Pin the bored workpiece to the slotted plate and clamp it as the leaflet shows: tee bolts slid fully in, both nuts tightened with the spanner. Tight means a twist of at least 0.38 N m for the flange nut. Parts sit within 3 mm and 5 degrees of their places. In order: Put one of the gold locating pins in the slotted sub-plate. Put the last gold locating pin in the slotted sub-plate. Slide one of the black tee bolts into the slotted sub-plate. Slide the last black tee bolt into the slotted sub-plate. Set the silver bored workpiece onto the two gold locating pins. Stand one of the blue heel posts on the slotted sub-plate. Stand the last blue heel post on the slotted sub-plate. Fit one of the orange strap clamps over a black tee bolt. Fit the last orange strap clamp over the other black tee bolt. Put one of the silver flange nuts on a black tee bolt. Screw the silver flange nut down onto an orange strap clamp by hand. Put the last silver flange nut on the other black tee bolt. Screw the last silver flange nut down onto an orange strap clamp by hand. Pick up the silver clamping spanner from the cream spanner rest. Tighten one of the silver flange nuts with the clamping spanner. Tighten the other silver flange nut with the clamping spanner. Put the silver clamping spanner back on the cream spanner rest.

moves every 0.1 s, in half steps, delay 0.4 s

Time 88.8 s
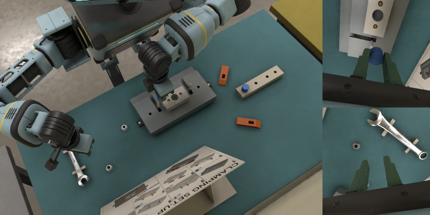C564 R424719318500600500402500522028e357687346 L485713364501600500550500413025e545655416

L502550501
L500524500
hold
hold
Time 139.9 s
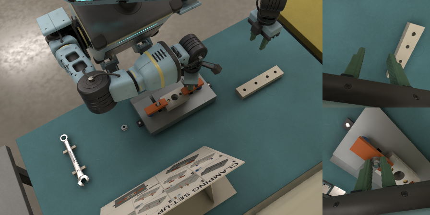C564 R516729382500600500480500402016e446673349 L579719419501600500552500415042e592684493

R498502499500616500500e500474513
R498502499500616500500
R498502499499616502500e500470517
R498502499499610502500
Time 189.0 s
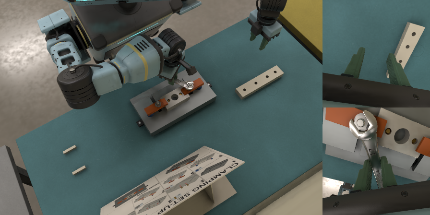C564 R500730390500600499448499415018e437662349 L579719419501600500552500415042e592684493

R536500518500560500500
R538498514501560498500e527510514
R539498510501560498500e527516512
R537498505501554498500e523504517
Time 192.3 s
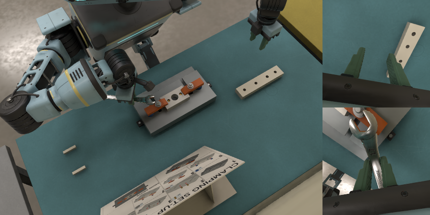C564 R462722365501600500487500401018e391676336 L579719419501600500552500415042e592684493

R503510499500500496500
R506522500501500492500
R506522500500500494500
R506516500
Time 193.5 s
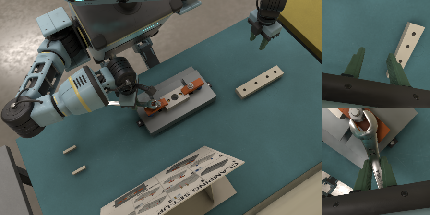C564 R465730365504600499490499401018e392681335 L579719419501600500552500415042e592684493

R499500502
hold
R500500504500504500500
R503500520500530500500
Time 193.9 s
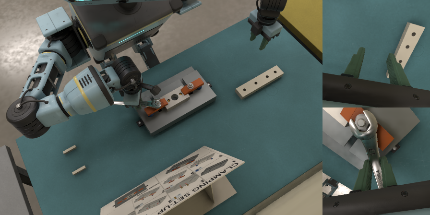C564 R468730365504600499490499401018e395680334 L579719419501600500552500415042e592684493

R508498537500560500500e526476503
R514498543502572501500e537470505
R519498541502572501500e541474505
R525500537500570500500e548474507
R530500535501570498500e552476511
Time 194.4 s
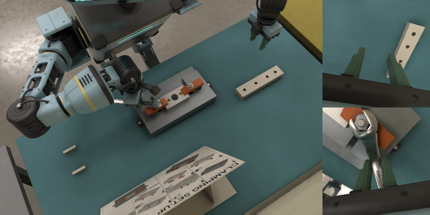C564 R468730367505600498480499402018e396680334 L579719419501600500552500415042e592684493

R534500530501570498500e549476512
R536498524503566499500e548478514
R536498518502564501500e546478515
R538500514501564498500
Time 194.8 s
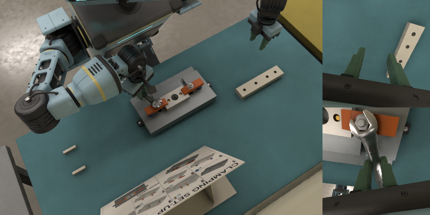C564 R472730376503600496433499426018e406674336 L579719419501600500552500415042e592684493

R540500508499564497500
R539498504501562498500
R539498499501558498500
R537500497501558498500
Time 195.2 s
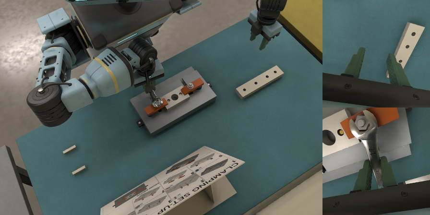C564 R479730381500600496405499468018e416668339 L579719419501600500552500415042e592684493

R537500492501558498500
R534500489501552498500e521490512
R522500493500532500500
hold
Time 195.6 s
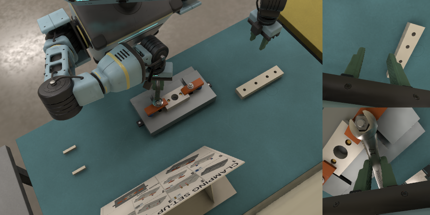C564 R486730382499600495401499513018e424666342 L579719419501600500552500415042e592684493

R505498498499504497500
hold
hold
R503498503499498497500
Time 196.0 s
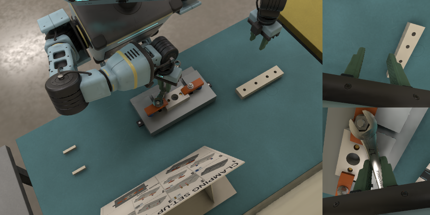C564 R492730381497600496411499545018e428664344 L579719419501600500552500415042e592684493

R502498507499492497500
R503496516
R504494523
R504492523
R505488521
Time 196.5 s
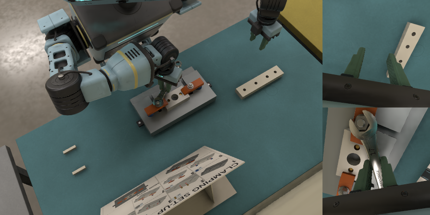C564 R492730381497600495411500545018e429664344 L579719419501600500552500415042e592684493

R503478514
R496468500502498501500
R472466477502490501500
R448468455500482500500
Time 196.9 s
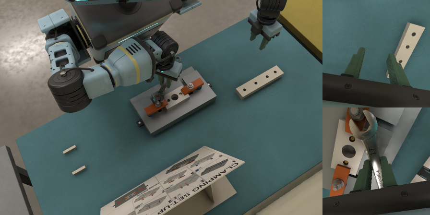C564 R493729386498600495410500543018e430663346 L579719419501600500552500415042e592684493

R424478434500476500500e400506471
R408486421500470500500e376516471
R401492416502468501500e369532475
R401496416502468501500e367540485
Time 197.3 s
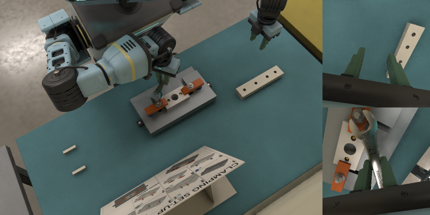C564 R489723384498600496407500538018e427661345 L579719419501600500552500415042e592684493

R399498416499468502500e371542497
R399498416499466502500e377542510
R402500415499466502500e384544519
R400502414499468502500e392544528
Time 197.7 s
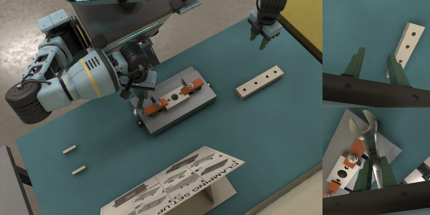C564 R470720366500600496401500517018e402665339 L579719419501600500552500415042e592684493

R400502414499468502500e398542535
R400504414500468500500e408540541
R402510415500468500500
R402520415497468501500
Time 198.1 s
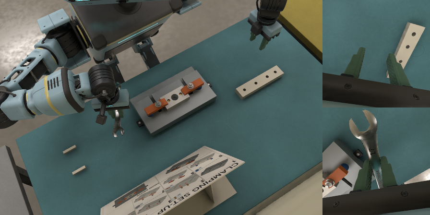C564 R448720348500600496400500492018e375674340 L579719419501600500552500415042e592684493

R408538419497468501500
R416558426499472502500
R438582443499480502500
R460596464497488501500
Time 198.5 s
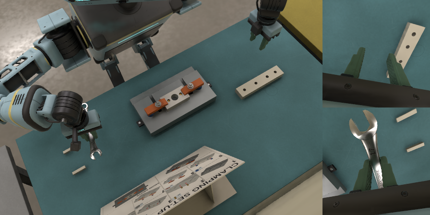C564 R426722330502600497405501468018e355684348 L579719419501600500552500415042e592684493

R481582482498494499500
R496554494500498500500
R501530498
R500516500
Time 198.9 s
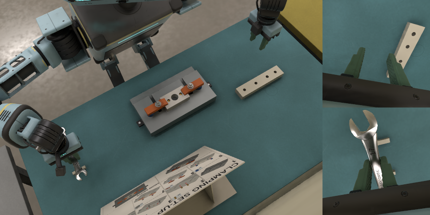C564 R410736316502600497413500452018e344692355 L579719419501600500552500415042e592684493

R500506500
hold
hold
R500504500498500499522
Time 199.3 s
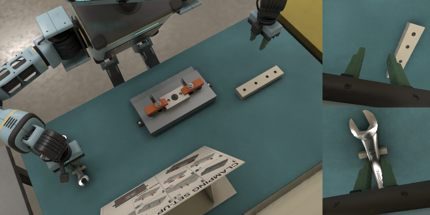C564 R409747314501600496413499450018e343695357 L579719419501600500552500415042e592684493

hold
hold
hold
R500496500
R500486500
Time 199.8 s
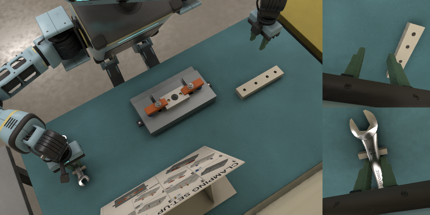C564 R409747314501600496413499450023e343695357 L579719419501600500552500415042e592684493

R499468502
R497440508502500501500e499482502 Le500502500
R493416514504500501520
R487406523504500501500
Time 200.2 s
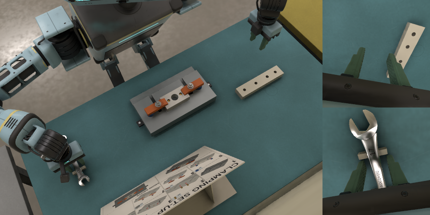C564 R409747314501600496413499450040e343695357 L579719419501600500552500415042e592684493

R483412530506500502500
R487434525
R492458516503500503500
R495482507
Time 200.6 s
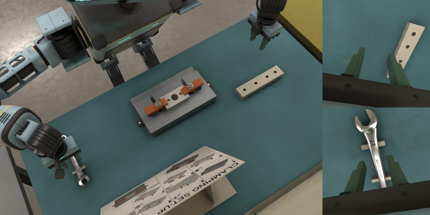C564 R408735316501600497413500450040e342692357 L579719419501600500552500415042e592685493

hold
R500500500
R500500500
hold
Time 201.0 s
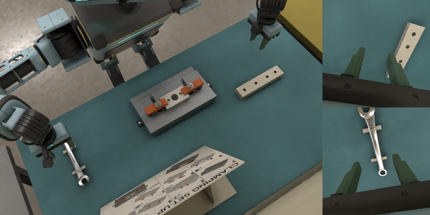C564 R405721321500600500413500450060e342690358 L579719419501600500552500415042e592685493

hold
hold
hold
hold
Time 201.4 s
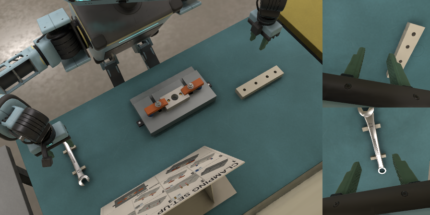C564 R405720321500600500413500450060e342690358 L579719419501600500552500415042e592685493

hold
hold
hold
hold
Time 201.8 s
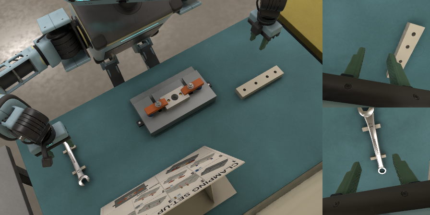C564 R405720321500600500413500450060e342690358 L579719419501600500552500415042e592685493

done
